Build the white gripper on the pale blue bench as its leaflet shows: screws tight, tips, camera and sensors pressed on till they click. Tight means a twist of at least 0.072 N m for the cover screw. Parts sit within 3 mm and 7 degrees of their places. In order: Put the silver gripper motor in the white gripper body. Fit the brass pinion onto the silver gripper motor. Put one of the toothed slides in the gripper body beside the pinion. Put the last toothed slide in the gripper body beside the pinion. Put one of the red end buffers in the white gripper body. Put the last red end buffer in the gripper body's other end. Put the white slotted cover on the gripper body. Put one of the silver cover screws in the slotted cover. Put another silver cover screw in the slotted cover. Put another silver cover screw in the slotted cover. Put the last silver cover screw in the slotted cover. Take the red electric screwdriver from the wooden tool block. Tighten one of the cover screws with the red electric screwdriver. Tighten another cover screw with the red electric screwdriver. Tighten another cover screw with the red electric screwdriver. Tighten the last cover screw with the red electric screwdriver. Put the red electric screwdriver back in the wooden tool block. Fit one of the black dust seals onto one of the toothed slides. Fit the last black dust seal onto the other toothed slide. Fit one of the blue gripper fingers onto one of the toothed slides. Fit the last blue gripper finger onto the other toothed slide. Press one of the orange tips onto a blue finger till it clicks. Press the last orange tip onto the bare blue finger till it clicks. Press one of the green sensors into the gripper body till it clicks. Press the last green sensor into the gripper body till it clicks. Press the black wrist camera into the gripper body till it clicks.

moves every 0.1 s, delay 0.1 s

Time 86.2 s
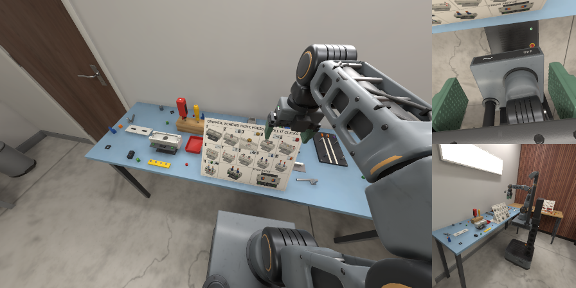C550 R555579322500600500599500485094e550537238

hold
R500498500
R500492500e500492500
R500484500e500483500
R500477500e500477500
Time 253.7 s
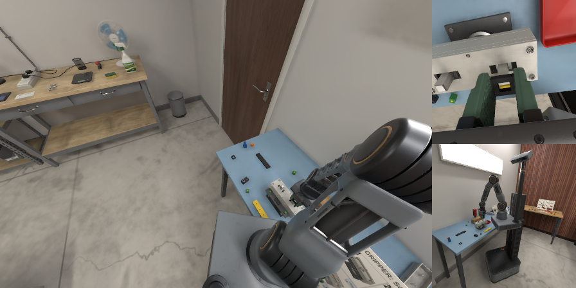C550 R595667304500600500544500410025e570541276

hold
hold
hold
R501500501
hold
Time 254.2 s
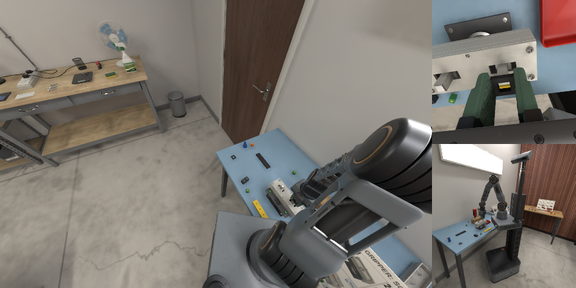C550 R596667304500600500544500410025e570541276

hold
hold
R499505500
R498509501
R498508501
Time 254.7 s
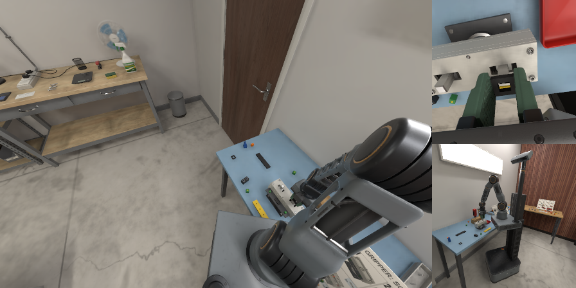C550 R596667305500600500544500410025e571542277

R499503500501500499500
hold
hold
hold
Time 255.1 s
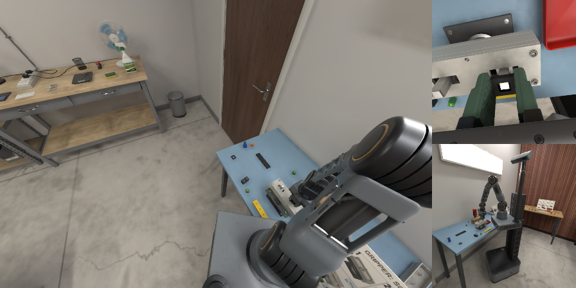C550 R595669305501600501544500410025e572542278

R501505500
R501509501
R501512501
R500511500
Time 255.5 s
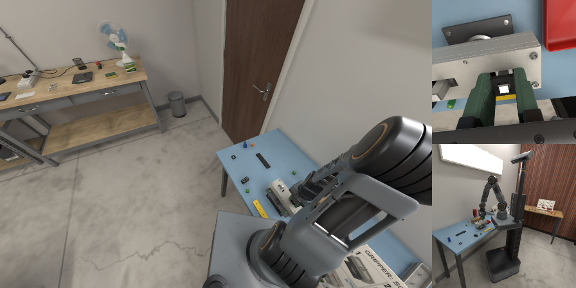C550 R595671305501600501544500410025e573543280

R500507500
hold
hold
R500500500500500500515
R500500500500500500509
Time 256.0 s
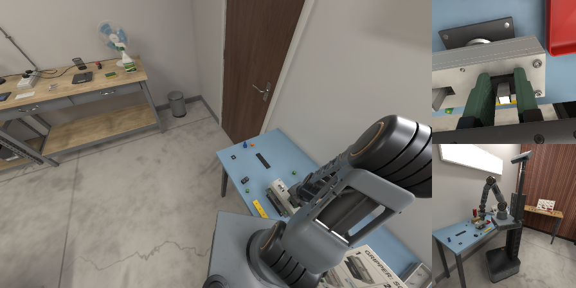C550 R595674305501600501544500410025e575545282

hold
hold
hold
hold
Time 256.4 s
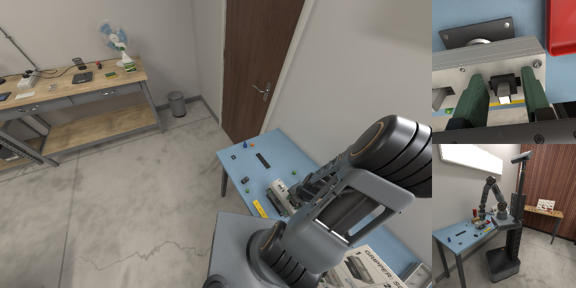C550 R595674305501600501544500410040e575545282

hold
hold
hold
hold
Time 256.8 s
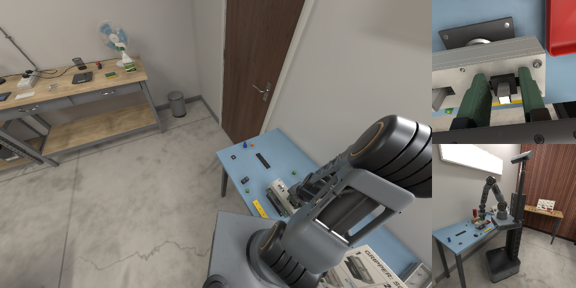C550 R595674305501600501544500410034e575545282

R500487500
R499473501
R498462502
R495462506499500500512
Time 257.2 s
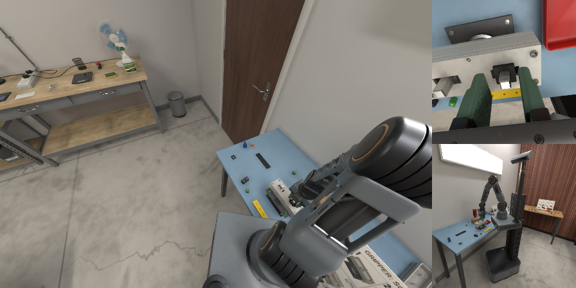C550 R595667305501600501544500410034e571542278

R485477521499499500500
R473496536
R465509545500499501500
R463513545500499501500
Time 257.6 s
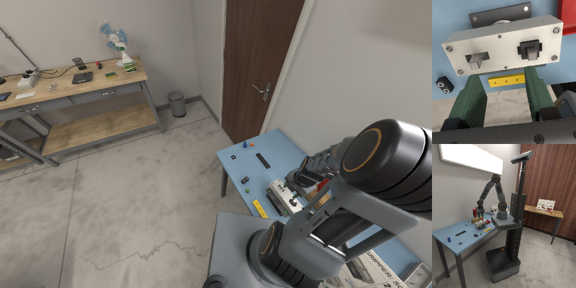C550 R587660315502600500545499411046e563539273

R462514543500498501500
R461515544
R462515544501499501500
R463515544501499501500
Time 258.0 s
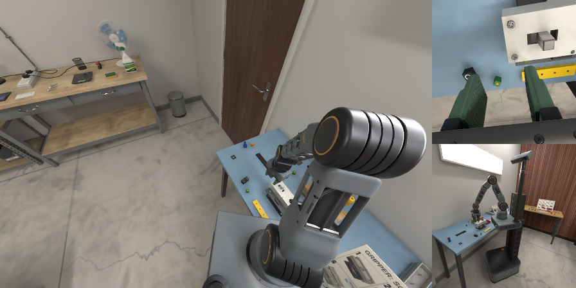C550 R572665333501600500547499412046e560543287

R463515544
R463515544500498501500
R463515545
R463515545
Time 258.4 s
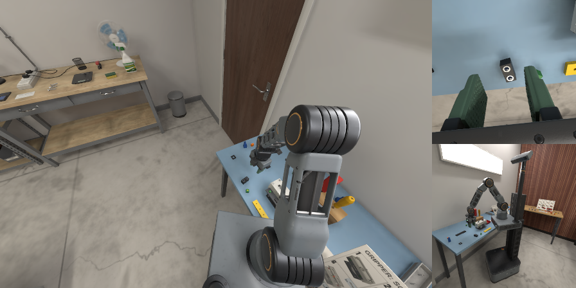C550 R557671351501600499549499413046e554551301

R463516545501499500500
R463515545501498500500
R463515544500498501500
R464516542
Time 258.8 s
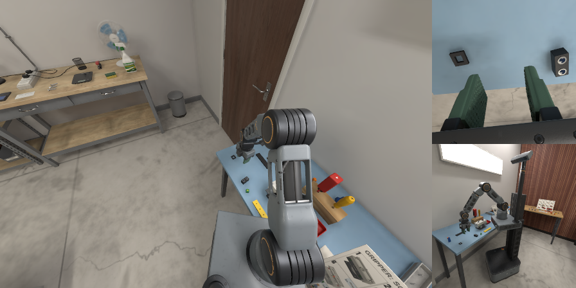C550 R541677369501600500551499414046e547562312

R471521535500499501500
R479527527
R488531515
R495529506501500500500
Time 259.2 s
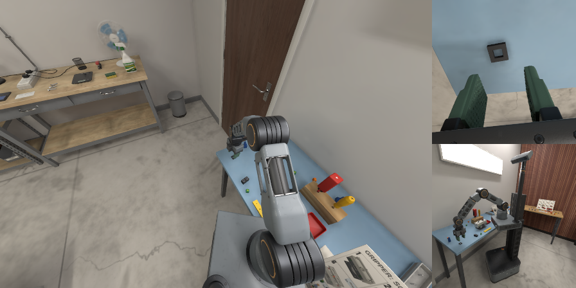C550 R530686382500600499552499414046e540575322

R499519501
hold
hold
hold
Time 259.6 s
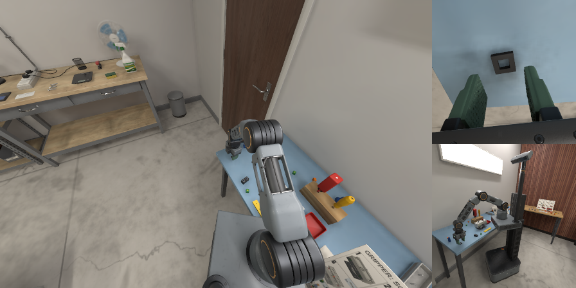C550 R530692383500600500552500414046e539582325

R504507502
R507514503
R508516503
R507513503
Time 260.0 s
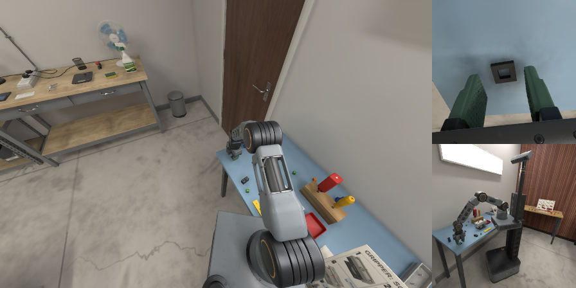C550 R531696384500600500552500414046e540584326

R504507502
R502503501
hold
R500500500500500500460
R500500500500500500460
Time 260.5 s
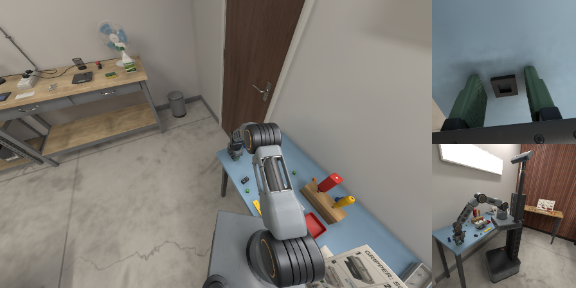C550 R533699384500600500552500414046e541587327

R500500500500500500460
hold
R500500500500500500460
hold
hold
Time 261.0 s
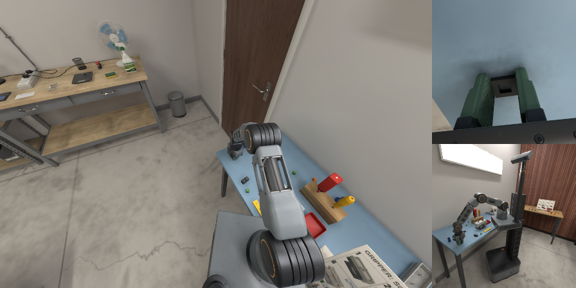C550 R533699384500600500552500414025e541587327

hold
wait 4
R500485500
R501471498
R508461491
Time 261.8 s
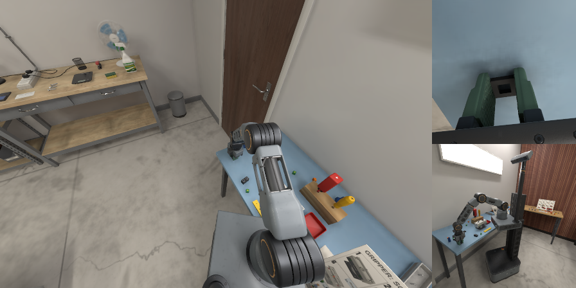C550 R533697384500600500552500414025e541586326

R517464480
R526471471500501500500
R531480464
R534485461499502500500
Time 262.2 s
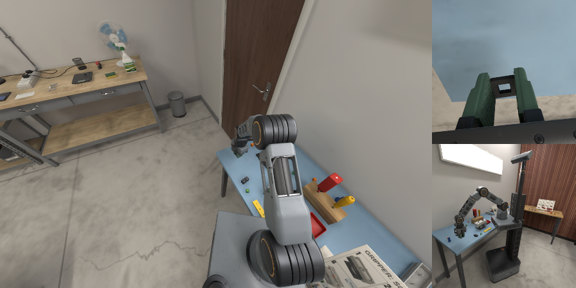C550 R539682377500600501551500414025e545571319

R535485460
R534485460499502500500
R534485460
R534485461500502499500
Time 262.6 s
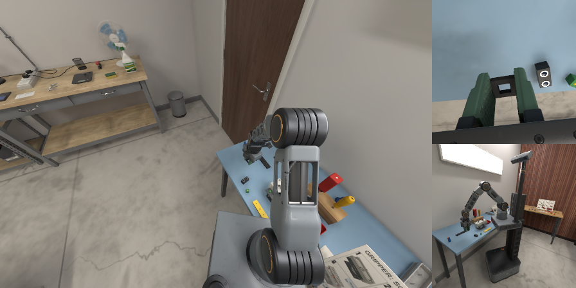C550 R553676361500600500549500413025e552559310

R534485460
R534485460500502500500
R534485459499502500500
R534485459
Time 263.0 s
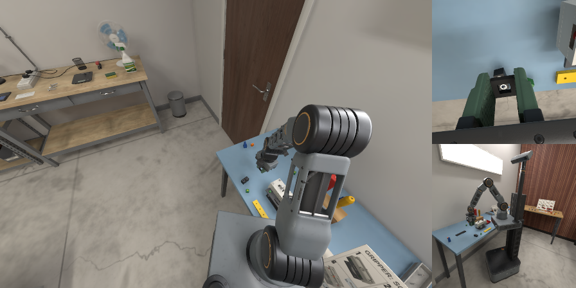C550 R567670345500600501547501412025e559550298

R534486459499501499500
R533488460
R530492465499502500500
R519504478
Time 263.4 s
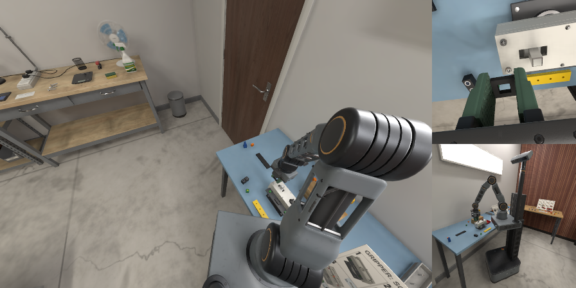C550 R581664328500600500546500411025e563543285

R508515492
R501514500
R500506501
hold
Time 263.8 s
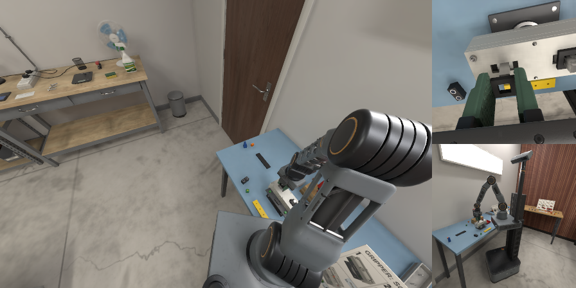C550 R586667322500600499544499410025e567544285

hold
R501501500
R502502499
R502505499
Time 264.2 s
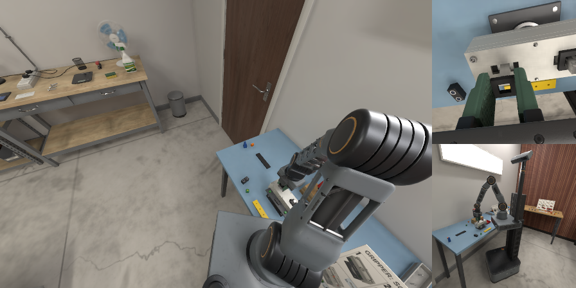C550 R586668323500600499544500410025e567544286

R501508500
R500506500
R500503500501500499500
R500500500
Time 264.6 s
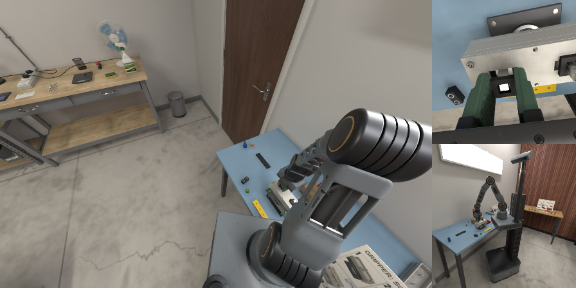C550 R587670322500600499544499410025e568545287

hold
R500500500
R500505500
R499510500
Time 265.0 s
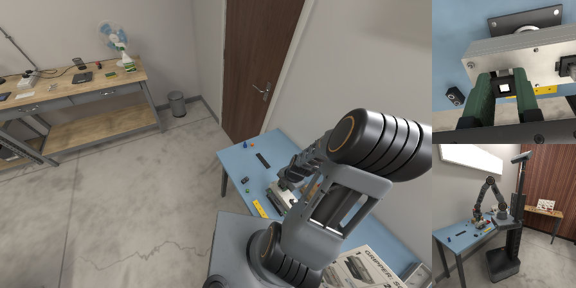C550 R587670323501600500544500410025e568545287

R499512500
R500511500
R500507500
hold
